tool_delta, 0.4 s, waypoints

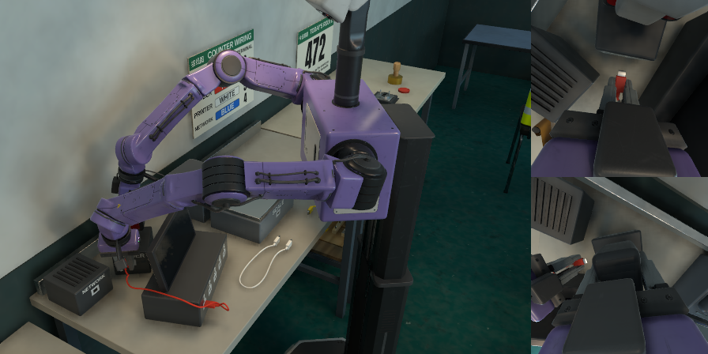R -374 834 1158, -21 98 -2, -10 0 99, 64. L -359 905 1041, -3 96 29, 99 0 10, 16. Base. Camera 992, 1 52 85, 100 -1 0

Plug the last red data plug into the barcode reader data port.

R497499507500500500490 L506501539501500500484 B500500500
